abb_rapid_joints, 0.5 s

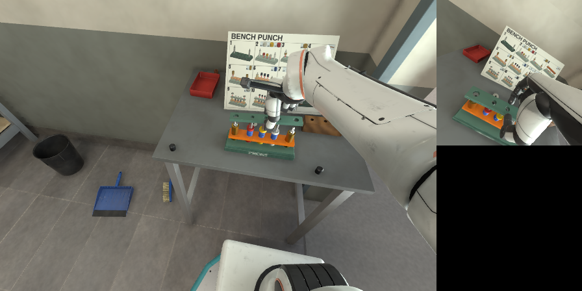R joints -12 -20 126 -20 42 10, 515 107 139, 2 7 -100, 100 -2 2, 14, tips 23 41 155, 26 89 157, 9 64 89, -15 61 79, -31 60 72. Torso joints 376. Base. Camera 15 171 597, 62 12 -78, 19 -98 0
MoveAbsJ [-12.3,-19.5,125.9,-19.5,41.8,9.6], vmax, fine, tool0;
g_MoveTo 14.2;
Set_thumb [22.5,41.0,154.7];
Set_index [26.2,89.2,157.3];
Set_middle [9.1,63.9,88.7];
Set_ring [-14.7,61.2,79.4];
Set_little [-31.2,59.9,72.3];
Set_torso [376.4];
Set_base [0.0,0.0,0.0];

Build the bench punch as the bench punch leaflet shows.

MoveAbsJ [-12.6,-20.9,128.4,-20.7,37.9,15.9], vmax, fine, tool0;
g_MoveTo 0.0;
Set_thumb [25.1,61.1,145.3];
Set_index [29.0,69.9,146.7];
Set_middle [9.2,63.9,88.6];
Set_ring [-15.0,61.8,79.0];
Set_little [-30.6,59.8,72.3];
